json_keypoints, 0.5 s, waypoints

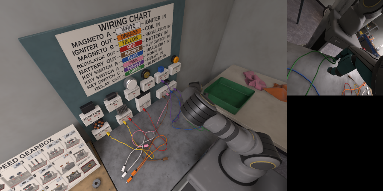R 302 -82 132, 0 0 -100, -87 50 0, 13, tips 13 22 104, 12 57 105, 5 36 62. Base. Camera 125 401 800, 60 -40 -69, -62 -78 -8
{"arm": {"points": [302.0, -81.7, 251.6, 316.0, -90.3, 131.6, 287.8, -74.1, 131.5], "thumb": [12.8, 21.6, 104.1], "index": [12.5, 57.3, 105.3], "middle": [5.3, 36.2, 61.8]}, "base": [0.0, 0.0, 0.000]}

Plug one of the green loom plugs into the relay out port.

{"arm": {"points": [310.8, -84.8, 247.4, 322.8, -92.3, 126.4, 286.4, -71.4, 128.8], "thumb": [12.8, 12.6, 104.1], "index": [12.5, 66.3, 105.3], "middle": [5.2, 36.2, 62.0]}}
